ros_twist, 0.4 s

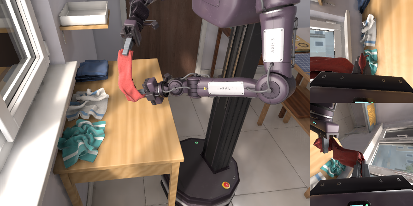R 432 -58 1149, 52 69 -50, 30 40 86, 4. L 415 -35 954, 72 -57 -41, -34 23 -91, 4. Base. Camera 633 753 1577, -29 -72 -64, -93 37 0

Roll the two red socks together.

right_twist: {linear: {x: 0.011, y: 0.006, z: -0.008}, angular: {x: -0.06, y: 0.04, z: 0.00}}
right_gripper: {position: 0.000}
left_twist: {linear: {x: -0.004, y: 0.000, z: -0.024}, angular: {x: 0.56, y: -0.32, z: -0.27}}
left_gripper: {position: 0.003}
cmd_vel: {linear: {x: 0.000, y: 0.000}, angular: {z: 0.000}}
